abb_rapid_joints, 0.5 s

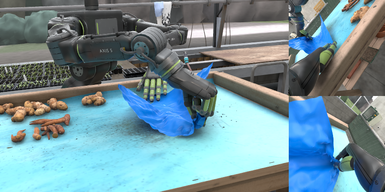R joints 80 46 -70 45 89 -55 -19, 678 -421 929, 6 2 -100, 97 24 7, 0, tips 12 40 125, 17 51 125, 6 45 63, -10 43 56, -22 42 51. L joints 80 7 -91 94 64 -50 24, 416 -174 880, 3 -7 -100, -35 93 -8, 30, tips 55 -104 74, 26 -142 98, 3 -155 100, -18 -144 99, -39 -123 85. Torso joints 376. Camera 843 -971 1181, -48 82 -31, 87 49 -5
T_ROB_R: MoveAbsJ [80.5,45.5,-70.1,45.3,88.5,-55.3,-19.2], vmax, fine, tool0;
T_ROB_R: g_MoveTo 0.0;
T_ROB_R: Set_thumb [12.3,40.1,124.5];
T_ROB_R: Set_index [16.7,50.9,125.5];
T_ROB_R: Set_middle [6.4,44.8,62.8];
T_ROB_R: Set_ring [-9.8,42.8,56.0];
T_ROB_R: Set_little [-21.9,41.6,50.9];
T_ROB_L: MoveAbsJ [80.0,6.7,-91.1,94.1,63.8,-49.5,24.2], vmax, fine, tool0;
T_ROB_L: g_MoveTo 29.9;
T_ROB_L: Set_thumb [55.0,-103.8,73.9];
T_ROB_L: Set_index [25.9,-142.1,98.4];
T_ROB_L: Set_middle [3.0,-155.3,100.1];
T_ROB_L: Set_ring [-17.6,-143.5,99.1];
T_ROB_L: Set_little [-39.4,-122.9,84.9];
Set_torso [375.5];

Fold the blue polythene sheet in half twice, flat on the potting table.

T_ROB_R: MoveAbsJ [80.8,45.3,-70.0,44.8,88.5,-55.5,-19.4], vmax, fine, tool0;
T_ROB_R: Set_thumb [16.3,53.1,119.5];
T_ROB_R: Set_index [18.7,38.9,120.5];
T_ROB_R: Set_middle [6.4,44.8,63.8];
T_ROB_R: Set_ring [-9.8,42.8,57.0];
T_ROB_R: Set_little [-21.9,41.6,51.8];
T_ROB_L: MoveAbsJ [80.1,6.5,-91.2,94.0,64.1,-49.7,23.8], vmax, fine, tool0;
T_ROB_L: g_MoveTo 28.9;
T_ROB_L: Set_thumb [55.4,-103.4,74.6];
T_ROB_L: Set_index [27.2,-141.0,99.7];
T_ROB_L: Set_middle [4.2,-153.8,102.1];
T_ROB_L: Set_ring [-17.6,-142.6,99.3];
T_ROB_L: Set_little [-39.5,-122.1,85.8];
